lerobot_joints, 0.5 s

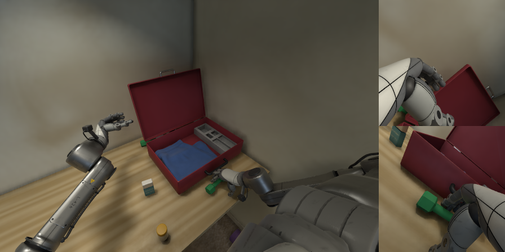R joints -32 75 -25 113 -27 -20 95, 358 -484 821, 14 1 -99, 99 1 14, 85, tips 11 6 134, 25 109 136, 7 104 137, -12 112 131. L joints 51 5 -49 73 -1 -19 137, 742 -234 1147, 11 -99 -2, -99 -11 10, 59, tips 12 -13 134, 25 -88 135, 6 -89 136, -11 -89 131. Torso joints 810. Base. Head -41 36. Camera 117 -60 1525, 61 -54 -58, -66 -75 0
{"right_j1.pos": -32.3, "right_j2.pos": 74.5, "right_j3.pos": -25.3, "right_j4.pos": 113.1, "right_j5.pos": -26.8, "right_j6.pos": -20.3, "right_j7.pos": 94.6, "right_grip.pos": 82, "right_thumb_x.pos": 11.3, "right_thumb_y.pos": 5.7, "right_thumb_z.pos": 133.7, "right_index_x.pos": 24.7, "right_index_y.pos": 109.3, "right_index_z.pos": 135.8, "right_middle_x.pos": 7.1, "right_middle_y.pos": 103.7, "right_middle_z.pos": 136.7, "right_ring_x.pos": -11.6, "right_ring_y.pos": 111.8, "right_ring_z.pos": 131.0, "left_j1.pos": 51.4, "left_j2.pos": 5.4, "left_j3.pos": -49.0, "left_j4.pos": 73.2, "left_j5.pos": -0.6, "left_j6.pos": -18.6, "left_j7.pos": 137.4, "left_grip.pos": 57, "left_thumb_x.pos": 12.4, "left_thumb_y.pos": -13.4, "left_thumb_z.pos": 134.4, "left_index_x.pos": 24.6, "left_index_y.pos": -88.5, "left_index_z.pos": 135.5, "left_middle_x.pos": 6.4, "left_middle_y.pos": -89.2, "left_middle_z.pos": 135.5, "left_ring_x.pos": -11.1, "left_ring_y.pos": -89.5, "left_ring_z.pos": 131.1, "t1.pos": 810.0, "forward.pos": 0.0, "left.pos": 0.0, "turn_left.pos": 0.0, "pan.pos": -41.3, "tilt.pos": 35.5}

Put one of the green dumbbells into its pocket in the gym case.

{"right_j1.pos": -32.4, "right_j2.pos": 72.4, "right_j3.pos": -24.1, "right_j4.pos": 112.2, "right_j5.pos": -28.6, "right_j6.pos": -19.7, "right_j7.pos": 94.2, "right_grip.pos": 12, "right_thumb_x.pos": 16.7, "right_thumb_y.pos": 59.3, "right_thumb_z.pos": 121.1, "right_index_x.pos": 23.3, "right_index_y.pos": 80.1, "right_index_z.pos": 139.5, "right_middle_x.pos": 6.2, "right_middle_y.pos": 87.5, "right_middle_z.pos": 134.8, "right_ring_x.pos": -11.5, "right_ring_y.pos": 103.0, "right_ring_z.pos": 132.8, "left_j1.pos": 51.4, "left_j2.pos": 5.4, "left_j3.pos": -49.1, "left_j4.pos": 73.2, "left_j5.pos": -0.6, "left_j6.pos": -18.6, "left_j7.pos": 137.4, "left_grip.pos": 57, "left_thumb_x.pos": 12.4, "left_thumb_y.pos": -13.2, "left_thumb_z.pos": 134.4, "left_index_x.pos": 24.6, "left_index_y.pos": -88.1, "left_index_z.pos": 135.7, "left_middle_x.pos": 6.4, "left_middle_y.pos": -89.2, "left_middle_z.pos": 135.5, "left_ring_x.pos": -11.1, "left_ring_y.pos": -89.6, "left_ring_z.pos": 131.1, "t1.pos": 809.7, "forward.pos": 0.1, "left.pos": 0.0, "turn_left.pos": 0.0, "pan.pos": -41.2, "tilt.pos": 35.5}
